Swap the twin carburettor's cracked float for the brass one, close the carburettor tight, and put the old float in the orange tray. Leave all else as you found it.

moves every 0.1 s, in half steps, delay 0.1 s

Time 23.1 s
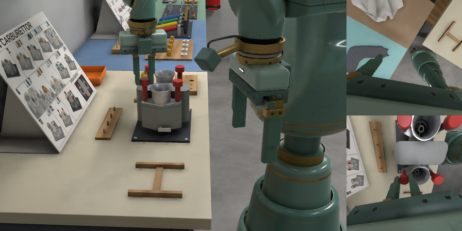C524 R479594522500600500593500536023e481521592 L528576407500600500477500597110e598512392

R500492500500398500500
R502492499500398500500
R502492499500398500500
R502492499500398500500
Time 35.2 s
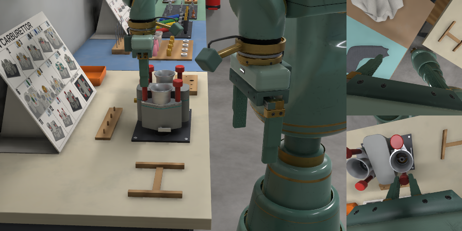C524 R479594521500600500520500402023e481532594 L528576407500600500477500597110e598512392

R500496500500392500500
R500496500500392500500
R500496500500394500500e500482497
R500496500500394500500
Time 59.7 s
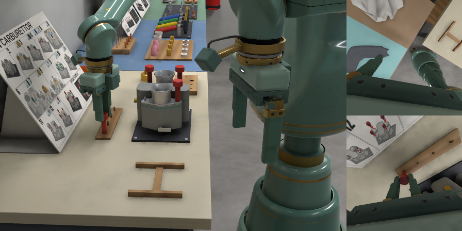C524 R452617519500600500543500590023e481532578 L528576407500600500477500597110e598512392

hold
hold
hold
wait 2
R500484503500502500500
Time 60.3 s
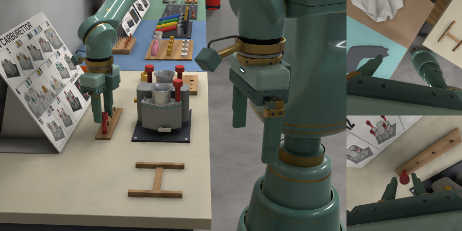C524 R452616519501600500543500590038e481532578 L528576407500600500477500597110e598512392

R500468503500506500500
R503452500500514500500
R504442499500526500500
R510438500500548500500
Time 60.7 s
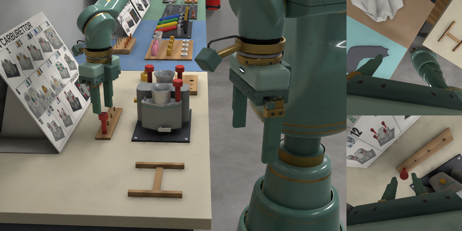C524 R452607519500600500553500585038e481526580 L528576407500600500477500597110e598512392

R514438502500570500500
R518442501500588500500e500476520
R523448500500600500500
R527458502500604500500
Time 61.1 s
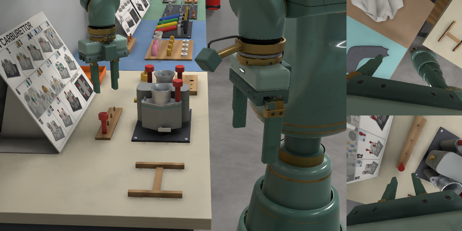C524 R457594519500600500596500528038e481520584 L528576407500600500477500597110e598512392

R527466502500602500500
R527478502500598500500
R531488502500592497500
R533492500499588498500
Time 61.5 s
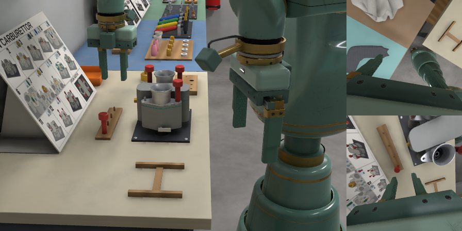C524 R462589519500600500594500465038e481519587 L528576407500600500477500597110e598512392

R538492501500588500500
R542492503500588500500
R544492505500588500500
R545492504500588500500
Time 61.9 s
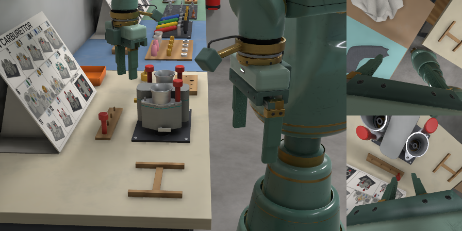C524 R471588519499600499552500414038e481520590 L528576407500600500477500597110e598512392

R547494502502588499500
R547496502500588497500
R547496502499588498500
R548498501500588500500
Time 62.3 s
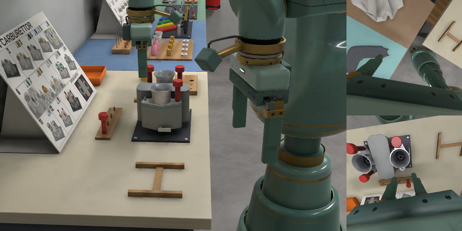C524 R481587520500600500488500401038e481523592 L528576407500600500477500597110e598512392

R551500502500588500500
R556500501500588500500
R561502502502590499500
R560504503500590497500
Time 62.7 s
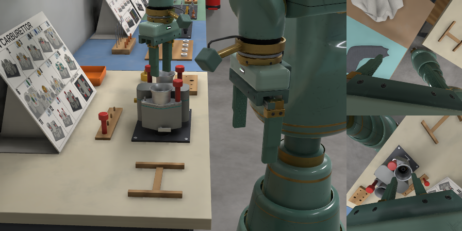C524 R494587520499600500423500436038e481529591 L528576407500600500477500597110e598512392

R550506503499588498500e502544493
R530508503500588500500
R513512500500588500503
R504522499502588499500
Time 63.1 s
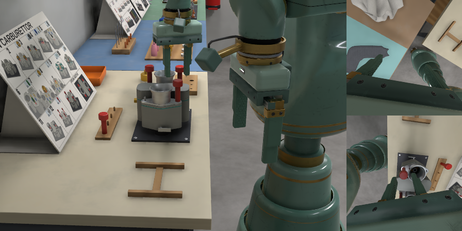C524 R499589520499600500401499490041e481538590 L528576407500600500477500597110e598512392

R502528499500584500495e516572498
R500526500500568500500e526596498
R501520502499550498500e528590497
R501512502500528500500
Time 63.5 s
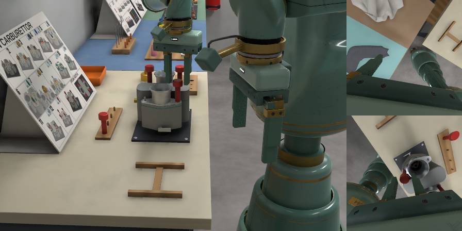C524 R500595520501600500410501543036e486555590 L528576407500600500477500597110e598512392

R501504502501508502493
hold
R501500502500500500493
R500500500
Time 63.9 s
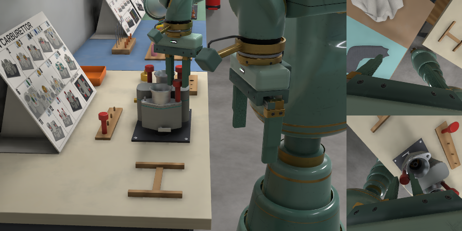C524 R500595521500600500411500545024e486556590 L528576407500600500477500597110e598512392

R502500499500498500493
hold
hold
R502500499500500500500
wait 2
R502500499500484500500
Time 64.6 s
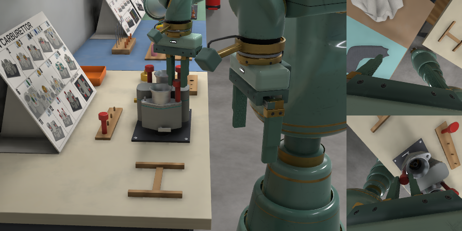C524 R500595521500600500410500544024e486556589 L528576407500600500477500597110e598512392

R502500499500468500500
R502500499500450500500
R502498499500432500500
R500498500500414500500
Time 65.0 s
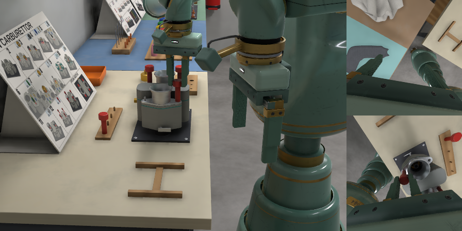C524 R499595521500600500401500517024e485553590 L528576407500600500477500597110e598512392

R500498500500400500500
R500498500500394500500e491470502
R500498500500394500500
R500498500500394500500
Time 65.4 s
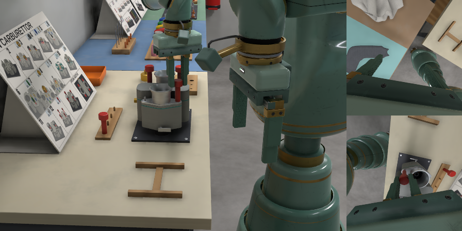C524 R499595520500600500416500445024e483546591 L528576407500600500477500597110e598512392

R500498500501394502500
R500498500501394502500
R500498500498394501500
R502498499498394501500
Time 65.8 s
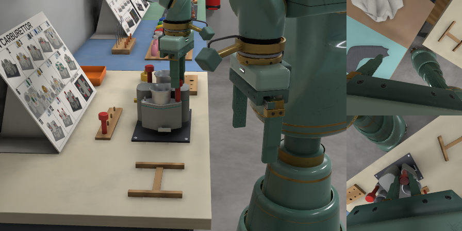C524 R499595520500600500481500402024e482538590 L528576407500600500477500597110e598512392

R502498499500394500500
R502498499500394500500
R502498499498394501500
R503498500498394501500
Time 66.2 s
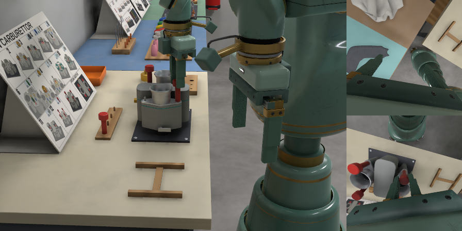C524 R500595520500600500566500425024e481530590 L528576407500600500477500597110e598512392

R501498502498394501500
R501498502500394500500
R500498500500394500500
R500498500500394500500
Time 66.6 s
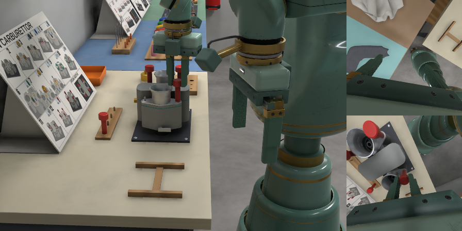C524 R500595520500600500599500485024e481524589 L528576407500600500477500597110e598512392

R500498500500394500500
R501498502500394500500
R501498502500394500500
R501498502500394500500
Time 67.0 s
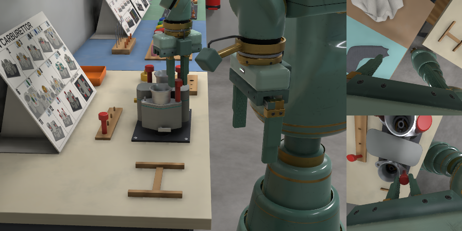C524 R500595520501600500579500561024e481517587 L528576407500600500477500597110e598512392

R502498499500394500500
R500498500500394500500
R500498500498394501500
R500498500498394501500
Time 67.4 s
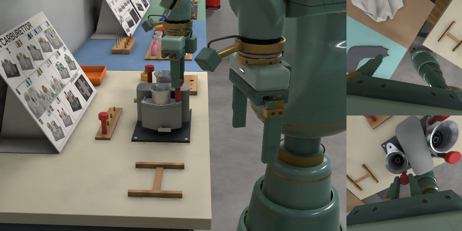C524 R500595521501600500501500600024e482512585 L528576407500600500477500597110e598512392

R500498500500394500500
R500498500500394500500
R500498500498396501500
R500498500498408501500
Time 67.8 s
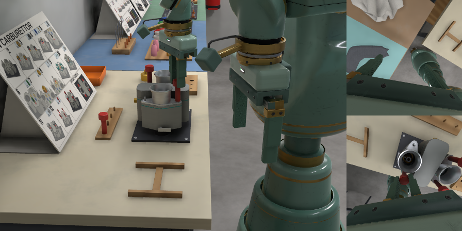C524 R500595521500600500429500571024e483508583 L528576407500600500477500597110e598512392

R500498500500424500500
R500498500500442500500
R500498500500460500500
R500498500500480500500
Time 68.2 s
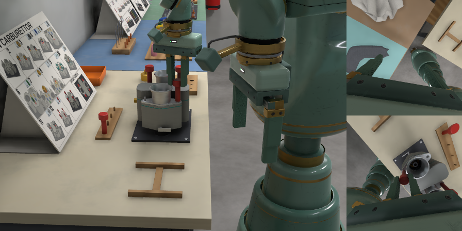C524 R499595521500600500406500535024e484506582 L528576407500600500477500597110e598512392

R500498500500494500500
hold
hold
R500498500500500500515
R500498500500500500512
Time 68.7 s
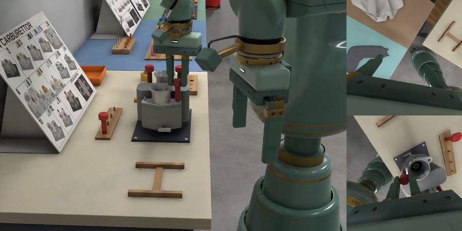C524 R499595521500600500404500530024e484506582 L528576407500600500477500597110e598512392

hold
hold
R500498500500512500500
R500498500500532500500
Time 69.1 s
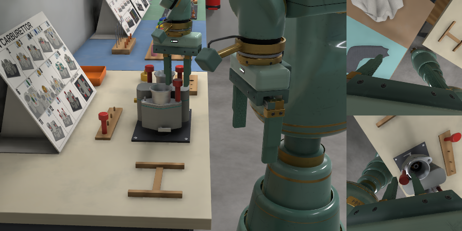C524 R499594520500600500405500531036e484506582 L528576407500600500477500597110e598512392

R501500502500560500500
R501502502500586500500
R501500502500600500500
R500500500500604500500e494524509
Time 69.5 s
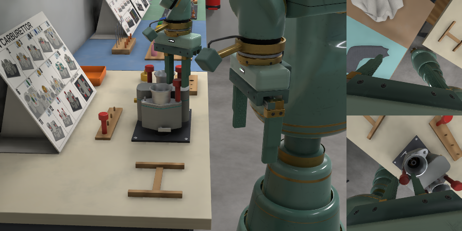C524 R499594520500600500432500573036e483508584 L528576407500600500477500597110e598512392

R503500500500606500500
R502500499500606500500
R503500500500606500500
R501500502500606500500
